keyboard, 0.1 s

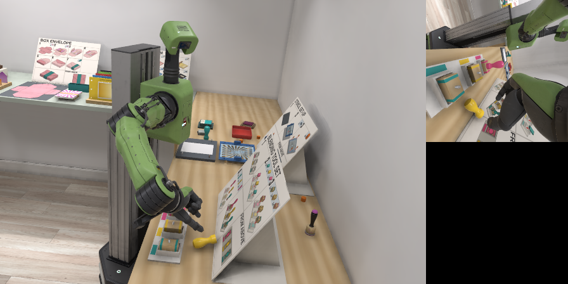R 15 577 821, 66 74 14, -15 -6 99, 26, tips 15 18 124, 15 75 125, 7 43 74, -10 40 66. Base. Camera 675, 4 39 92, 100 -10 0

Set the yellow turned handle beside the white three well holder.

> a4 f8 w1 q1 l2 x1
